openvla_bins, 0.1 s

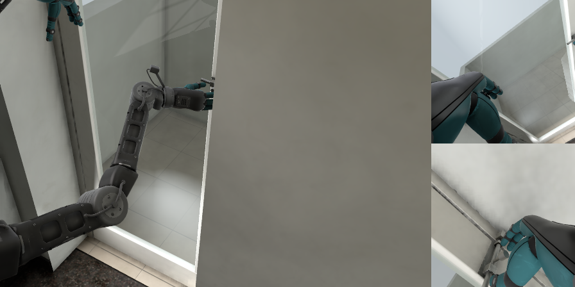R -13 -170 1357, 58 -34 74, 80 41 -44, 55, tips 15 13 124, 21 84 124, 4 83 124, -12 77 122. L -424 -321 1222, -8 76 65, -46 55 -70, 96, tips 15 12 123, 21 -106 124, 4 -106 125, -13 -107 122. Base. Camera 2004, 8 -76 -65

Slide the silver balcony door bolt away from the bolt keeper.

128 128 128 128 128 128 144 128 128 128 128 128 128 128 128 128 128 128 128 128 128 128 128 128 128 255 128 128 128 128 128 128 128 128 128 128 128 128 128 128 128
